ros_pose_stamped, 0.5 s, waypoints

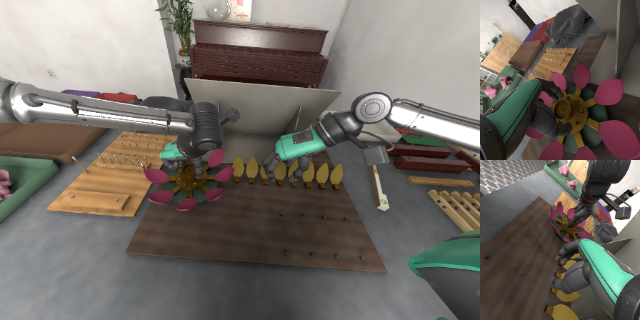R 384 -225 117, 0 0 -100, 40 91 0, 33, tips 15 23 125, 24 71 126, 6 71 125, -10 40 66, -21 40 59. L 502 2 80, 1 0 -100, -80 -60 0, 56, tips 15 -11 124, 24 -82 125, 7 -82 125, -10 -40 66, -21 -39 60. Base. Camera 172 -27 429, 67 -25 -70, -29 -95 6
right_pose: {position: {x: 0.3841, y: -0.2253, z: 0.1166}, orientation: {x: 0.206, y: 0.979, z: -0.001, w: 0.001}}
right_gripper: {position: 0.0332}
right_thumb: {thumb_x: 0.0150, thumb_y: 0.0227, thumb_z: 0.1249}
right_index: {index_x: 0.0242, index_y: 0.0712, index_z: 0.1256}
right_middle: {middle_x: 0.0059, middle_y: 0.0707, middle_z: 0.1249}
right_ring: {ring_x: -0.0099, ring_y: 0.0401, ring_z: 0.0659}
right_little: {little_x: -0.0214, little_y: 0.0395, little_z: 0.0591}
left_pose: {position: {x: 0.5017, y: 0.0021, z: 0.0800}, orientation: {x: -0.894, y: 0.447, z: -0.003, w: 0.000}}
left_gripper: {position: 0.0557}
left_thumb: {thumb_x: 0.0153, thumb_y: -0.0113, thumb_z: 0.1242}
left_index: {index_x: 0.0240, index_y: -0.0819, index_z: 0.1250}
left_middle: {middle_x: 0.0068, middle_y: -0.0821, middle_z: 0.1252}
left_ring: {ring_x: -0.0095, ring_y: -0.0399, ring_z: 0.0660}
left_little: {little_x: -0.0211, little_y: -0.0389, little_z: 0.0596}
base: {forward: 0.0000, left: 0.0000, turn_left: 0.000}

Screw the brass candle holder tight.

right_pose: {position: {x: 0.3841, y: -0.2254, z: 0.1165}, orientation: {x: 0.206, y: 0.978, z: -0.001, w: 0.001}}
right_gripper: {position: 0.0333}
right_thumb: {thumb_x: 0.0149, thumb_y: 0.0220, thumb_z: 0.1248}
right_index: {index_x: 0.0241, index_y: 0.0712, index_z: 0.1256}
right_ring: {ring_x: -0.0099, ring_y: 0.0401, ring_z: 0.0654}
right_little: {little_x: -0.0212, little_y: 0.0395, little_z: 0.0591}
left_pose: {position: {x: 0.5016, y: 0.0020, z: 0.0801}, orientation: {x: -0.894, y: 0.448, z: -0.002, w: 0.000}}
left_gripper: {position: 0.0404}
left_thumb: {thumb_x: 0.0154, thumb_y: -0.0174, thumb_z: 0.1243}
left_index: {index_x: 0.0240, index_y: -0.0752, index_z: 0.1251}
left_middle: {middle_x: 0.0067, middle_y: -0.0751, middle_z: 0.1252}
left_ring: {ring_x: -0.0105, ring_y: -0.0399, ring_z: 0.0660}
left_little: {little_x: -0.0211, little_y: -0.0399, little_z: 0.0596}
base: {forward: -0.0002, left: 0.0000, turn_left: 0.000}
